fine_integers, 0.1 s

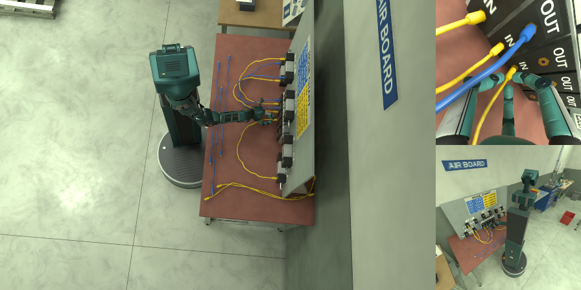R 75 549 52, 28 79 -55, 91 -3 42, 18, tips 0 -17 153, 15 9 152, -15 9 153. Base. Camera 805 -21 2122, -29 9 -95, 22 98 3
7524,54867,5208,-15988,-19271,-12710,1817,0,-1730,15257,1474,851,15234,-1544,892,15276,0,0,0

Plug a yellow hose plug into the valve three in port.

7540,54827,5097,-15241,-18708,-13596,1822,0,-1749,15205,1456,863,15222,-1570,960,15192,0,0,0
